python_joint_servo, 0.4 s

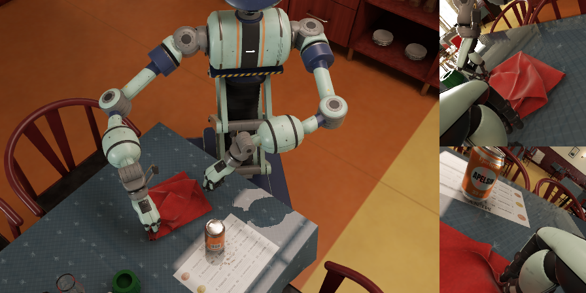R joints 50 56 -48 81 73 -56 -7, 630 -382 17, 0 1 -100, 93 38 0, 0, tips 15 40 125, 24 48 125, 7 50 126, -10 43 56. L joints 81 7 -93 87 72 -49 13, 498 -164 43, 0 0 -100, -33 94 0, 18, tips 13 -29 124, 25 -61 128, 6 -64 126, -10 -40 65. Torso joints 294. Camera 1411 -251 1384, -63 7 -78, 10 99 1
right.servo_j([0.876, 0.971, -0.844, 1.407, 1.269, -0.972, -0.123])
right.gripper.move(0.000)
right.move_thumb(0.015, 0.040, 0.125)
right.move_index(0.024, 0.048, 0.125)
right.move_middle(0.007, 0.050, 0.126)
right.move_ring(-0.010, 0.043, 0.056)
left.servo_j([1.408, 0.129, -1.628, 1.517, 1.262, -0.850, 0.227])
left.gripper.move(0.018)
left.move_thumb(0.013, -0.029, 0.124)
left.move_index(0.025, -0.061, 0.128)
left.move_middle(0.006, -0.064, 0.126)
left.move_ring(-0.010, -0.040, 0.065)
torso.move(0.294)

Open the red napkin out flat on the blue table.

right.servo_j([0.874, 0.968, -0.846, 1.402, 1.268, -0.971, -0.126])
right.move_thumb(0.017, 0.057, 0.119)
right.move_index(0.021, 0.040, 0.121)
right.move_middle(0.006, 0.042, 0.121)
left.servo_j([1.403, -0.009, -1.606, 1.306, 1.311, -0.862, 0.159])
left.gripper.move(0.029)
left.move_thumb(0.014, -0.024, 0.124)
left.move_index(0.025, -0.069, 0.125)
left.move_middle(0.006, -0.068, 0.125)
